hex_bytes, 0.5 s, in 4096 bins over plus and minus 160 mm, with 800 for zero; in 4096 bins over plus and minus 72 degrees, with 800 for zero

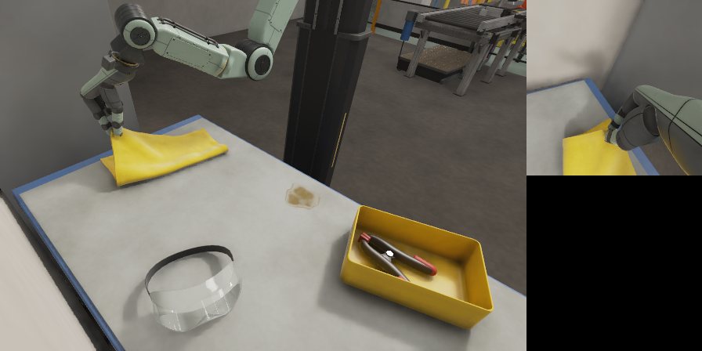R -367 402 651, 9 98 -16, -96 13 23, 0, tips 20 43 150, 22 63 151, 8 54 76, -13 51 67. Camera 525, 3 64 77, 100 -5 0

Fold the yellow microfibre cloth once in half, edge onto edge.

77394C91775F8087FFFFF800800800800800800800800800800800800
